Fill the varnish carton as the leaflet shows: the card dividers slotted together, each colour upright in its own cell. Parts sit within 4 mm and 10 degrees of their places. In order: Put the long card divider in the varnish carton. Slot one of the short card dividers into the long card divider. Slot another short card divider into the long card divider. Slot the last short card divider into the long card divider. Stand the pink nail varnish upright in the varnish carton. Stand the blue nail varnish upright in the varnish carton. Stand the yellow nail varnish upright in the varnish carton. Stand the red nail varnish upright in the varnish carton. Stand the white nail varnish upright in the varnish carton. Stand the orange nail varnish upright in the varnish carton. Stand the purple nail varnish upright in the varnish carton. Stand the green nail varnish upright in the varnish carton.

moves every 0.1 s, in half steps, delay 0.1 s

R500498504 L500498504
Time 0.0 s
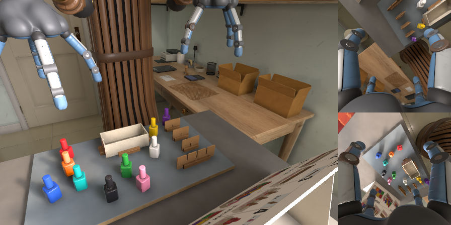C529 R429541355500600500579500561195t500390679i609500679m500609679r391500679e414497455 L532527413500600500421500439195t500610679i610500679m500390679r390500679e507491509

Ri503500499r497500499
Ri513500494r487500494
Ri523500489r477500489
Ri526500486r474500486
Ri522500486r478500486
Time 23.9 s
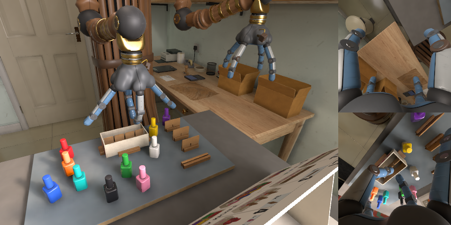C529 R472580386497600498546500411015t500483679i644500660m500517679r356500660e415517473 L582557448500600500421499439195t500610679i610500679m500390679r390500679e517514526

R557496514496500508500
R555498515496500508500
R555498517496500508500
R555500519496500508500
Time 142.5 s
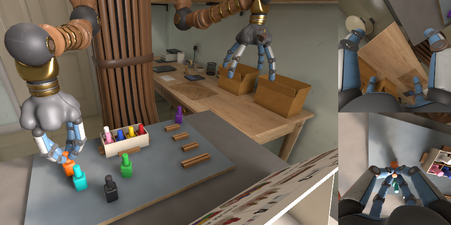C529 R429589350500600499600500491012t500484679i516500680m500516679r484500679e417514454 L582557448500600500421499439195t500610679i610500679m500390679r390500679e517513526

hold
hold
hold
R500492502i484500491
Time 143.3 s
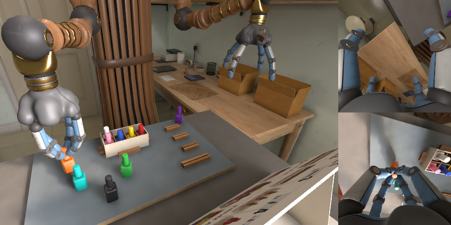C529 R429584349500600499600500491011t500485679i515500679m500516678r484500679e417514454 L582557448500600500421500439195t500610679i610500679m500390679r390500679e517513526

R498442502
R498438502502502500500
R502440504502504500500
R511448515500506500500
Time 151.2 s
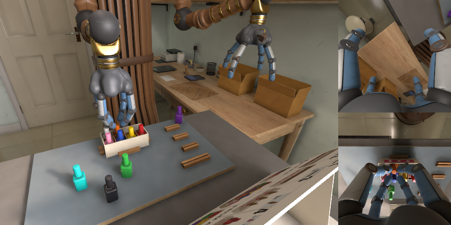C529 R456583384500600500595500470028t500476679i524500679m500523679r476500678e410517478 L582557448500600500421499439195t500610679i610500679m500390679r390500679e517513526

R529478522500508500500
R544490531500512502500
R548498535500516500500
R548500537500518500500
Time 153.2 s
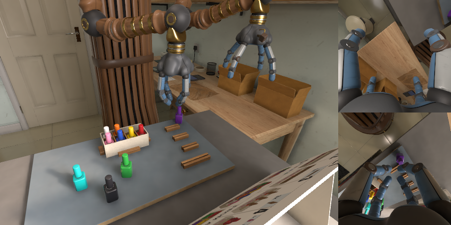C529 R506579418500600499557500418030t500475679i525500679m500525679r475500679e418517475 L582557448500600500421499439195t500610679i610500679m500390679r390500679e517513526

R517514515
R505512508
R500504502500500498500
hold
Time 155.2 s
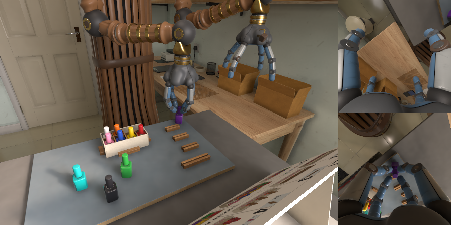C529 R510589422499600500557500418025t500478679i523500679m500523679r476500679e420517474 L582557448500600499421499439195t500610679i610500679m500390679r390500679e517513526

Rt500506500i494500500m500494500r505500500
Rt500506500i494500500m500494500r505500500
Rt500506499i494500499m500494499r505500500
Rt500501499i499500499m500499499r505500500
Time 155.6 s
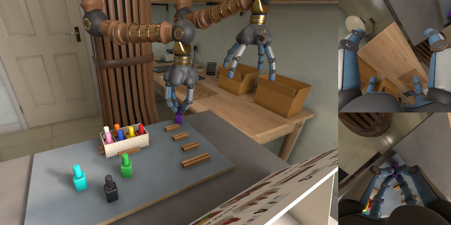C529 R510589422499600500557500418013t500485680i517500680m500518680r481500679e420517474 L582557448500600499421499439195t500610679i610500679m500390679r390500679e517513526

Rr505500500
Rt500505498i494500497m500493497r504500498
Rt500509496i488500495m500487494r508500495
Rt500510495i486500493m500485493r509500493
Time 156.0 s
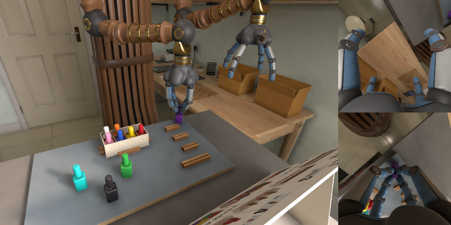C529 R510589422499600500557500418013t500485679i517500679m500518680r484500680e420517474 L582557448500600499421499439195t500610679i610500679m500390679r390500679e517513526

Rr510500494
hold
Ri488500494
hold
hold
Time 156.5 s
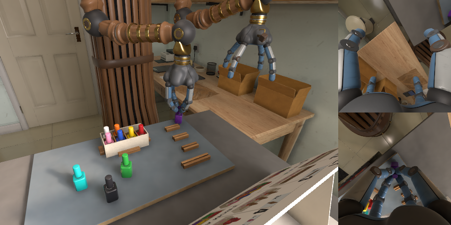C529 R510589422499600500557500418011t500486679i515500679m500517680r484500679e420517474 L582557448500600499421499439195t500610679i610500679m500390679r390500679e517513526

R498494502
R498488502t500509495i487500493m501485492r511500494
R498476502
R498466502t500510495
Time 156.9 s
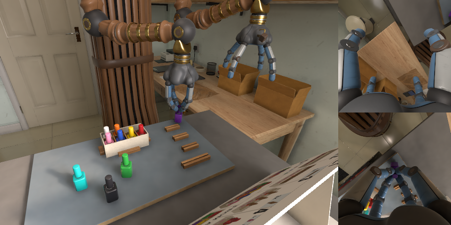C529 R510588422499600500557500418011t500486679i515500679m500517680r484500679e420517474 L582557448500600499421499439195t500610679i610500679m500390679r390500679e517513526

R498454502m501484492r512500494
R500446502
R500442500500498500500i485500492m501483491r513500493
R500442500500494500500t500512494i484500491m501482490r514501492
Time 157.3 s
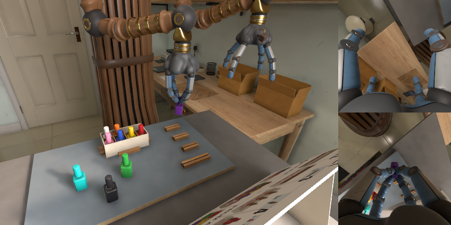C529 R510577422500600499557500418010t500486679i515500679m500516680r485500679e420517474 L582557448500600500421499439195t500610679i610500679m500390679r390500679e517513526

R494444498500488500500
R487448491502484500500
R471466480502482502500
R460486469500482502500
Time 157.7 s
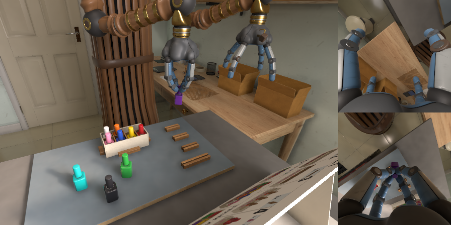C529 R508565420500600500565499424010t500487680i515500679m500517680r485500679e420517474 L582557448500600499421499439195t500610679i610500679m500390679r390500679e517513526

R452498465500480500500
R450500465500480500500
R452500467500480502500
R452498467500478502500
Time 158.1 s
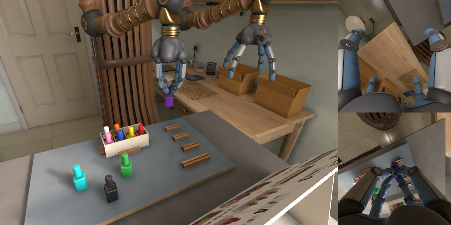C529 R498565413500600500576500435010t500487680i515500679m500517680r485500679e418517475 L582557448500600499421499439195t500610679i610500679m500390679r390500679e517513526

R452498467500478500500
R450500467498480500500
R450500469498480500500
R450498469500480502500
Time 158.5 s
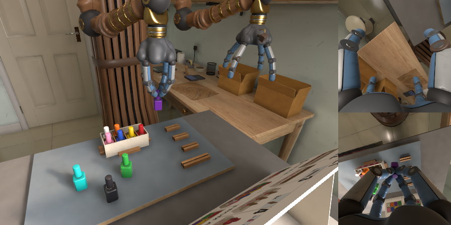C529 R487565405500600500586500448010t500487680i515500679m500517680r485500679e415517477 L582557448500600499421499439195t500610679i610500679m500390679r390500679e517513526

R454496467500480502500
R454498467498482500500
R452500467498484500500
R450500469500484502500
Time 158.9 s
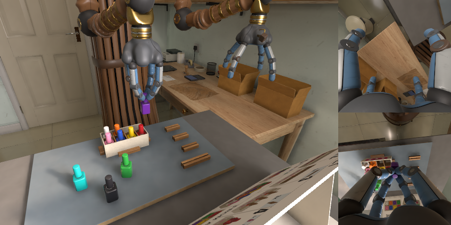C529 R477565397500600500592500462010t500487680i515500679m500517680r485500679e413517477 L582557448500600499421499439195t500610679i610500679m500390679r390500679e517513526

R448500469500488502500
R452502469500492500500m502482490r514500491
R459514475500496500500
R471528482
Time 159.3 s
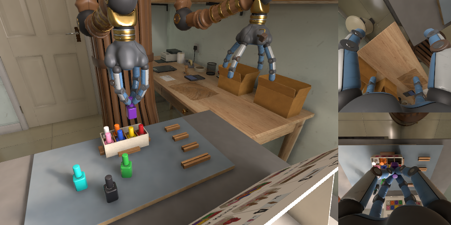C529 R466566390500600500595500470010t500487680i515500679m500517680r485500678e412517477 L582557448500600499421499439195t500610679i610500679m500390679r390500679e517513526

R484534493
R496530500
R500520502
R500512502
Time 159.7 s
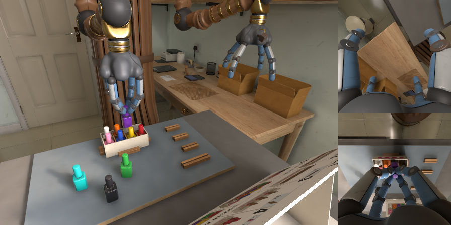C529 R464573388500600501595500470010t500487680i515500679m500517680r485500678e412517477 L582557448500600500421499439195t500610679i610500679m500390679r390500679e517513526

hold
hold
hold
R500500504
R500502506498502500500
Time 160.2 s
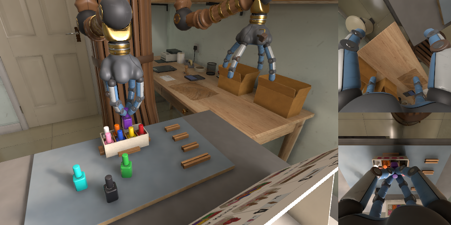C529 R464574388500600500595500470010t500487680i515500679m500517680r485500678e412517478 L582557448500600500421499439195t500610679i610500679m500390679r390500679e517513526

R500504504
R500504502500502500500
R498504502
R498504502
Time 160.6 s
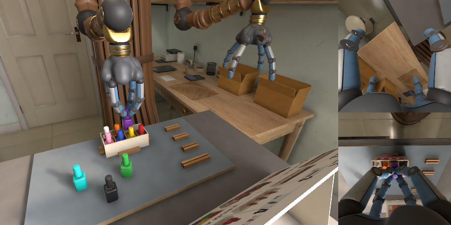C529 R464576388500600500595500468010t500487680i515500679m500517680r485500678e411517478 L582557448500600500421499439195t500610679i610500679m500390679r390500679e517513526

R500504502
R500502502
R500504502
R500506502
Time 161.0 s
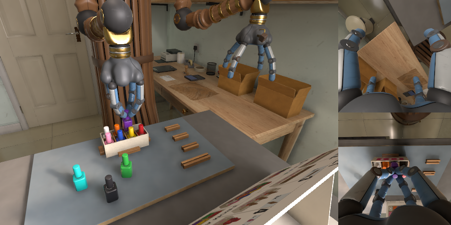C529 R464577388500600500595500468010t500487680i515500679m500517680r485500678e411517478 L582557448500600500421499439195t500610679i610500679m500390679r390500679e517513526

R500508502
R498508502
R498510502
R500510502
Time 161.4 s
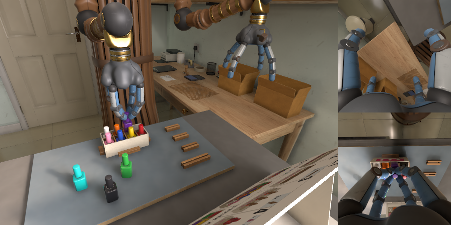C529 R464579388500600500595500468010t500487680i515500679m500517680r485500678e411517478 L582557448500600500421499439195t500610679i610500679m500390679r390500679e517513526

R500510502t501512493r513500493
R500510502
R500510502
R500508502
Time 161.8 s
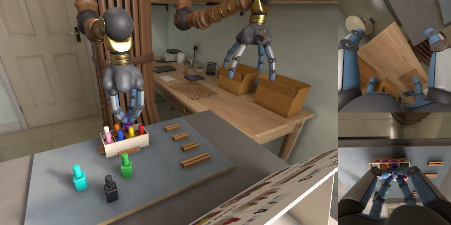C529 R464582388500600500595500468010t500487679i515500679m500517680r485500678e411517479 L582557448500600500421499439195t500610679i610500679m500390679r390500679e517513526

R498508502
R498510502
R500510502
R500508504
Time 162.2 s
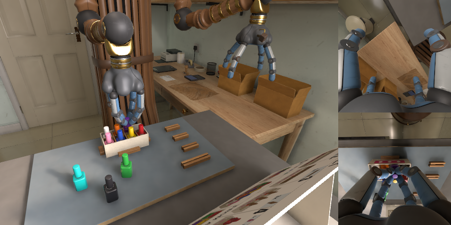C529 R464584388500600500595500468010t500487679i515500679m500517680r485500678e411517479 L582557448500600500421499439195t500610679i610500679m500390679r390500679e517513526

R500508502
R500508502
R500508502t501511493m503481489
R500508502
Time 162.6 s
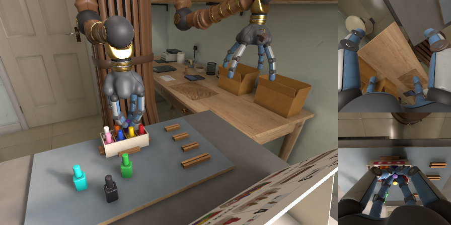C529 R464586388500600500595500468010t500487679i515500679m500517680r485500678e411517479 L582557448500600500421499439195t500610679i610500679m500390679r390500679e517513526

R500506502
R500502502
hold
hold
hold
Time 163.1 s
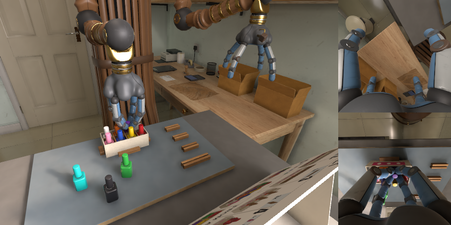C529 R464588389500600500595500468010t500486679i515500679m500516680r485500678e411517479 L582557448500600500421499439195t500610679i610500679m500390679r390500679e517513526

Rt501509495i488500493m502486492r510500494
Rt500503499i496500498m501495498r503500498
Rt500499500i501500500m500501500r499500500
Rt500499500i501500500m500501500r499500500
Rt500498500i502500500m500502500r498500500
Rt500498499i502500499m500502499r498500499
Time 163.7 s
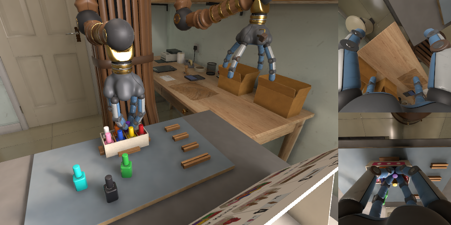C529 R464588389500600500595500468014t500484680i517500680m500518680r483500679e411517479 L582557448500600500421499439195t500610679i610500679m500390679r390500679e517513526

Rt500496499i504500499m500504499r496500499
Ri503500500r497500500
R498500502m500502500r499500500
Rm500499500r500500501
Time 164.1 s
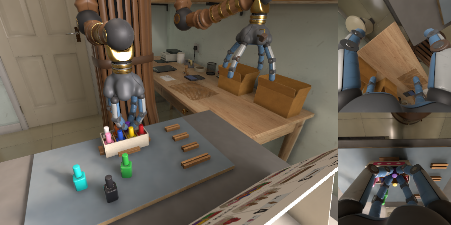C529 R464588388500600500595500468021t500480679i521500679m500522679r480500678e411517479 L582557448500600500421499439195t500610679i610500679m500390679r390500679e517513526

Rm500499500
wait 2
R500494502
R500488502
R500482502i499500499
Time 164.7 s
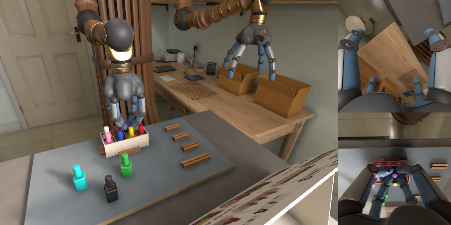C529 R464587389500600500595500468021t500480679i521500680m500521679r480500679e411517479 L582557448500600500421499439195t500610679i610500679m500390679r390500679e517513526

R500478504t500497500i502500499m500502500r497500500
R500476504t500494500i505500499m500505499r495500500
R500478500t500495500m500505500
R501474488500502500500
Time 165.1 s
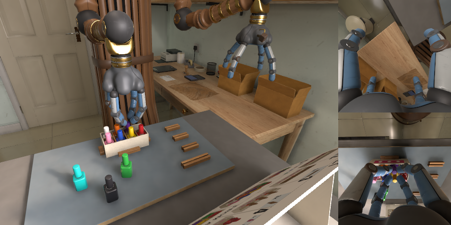C529 R464583389500600499595500468027t500476679i523500678m500523679r477500679e411517479 L582557448500600500421499439195t500610679i610500679m500390679r390500679e517513526

R504472474500508500500
R506480460500512500500r499500500
R507494450500514500500
R507498444500516500500
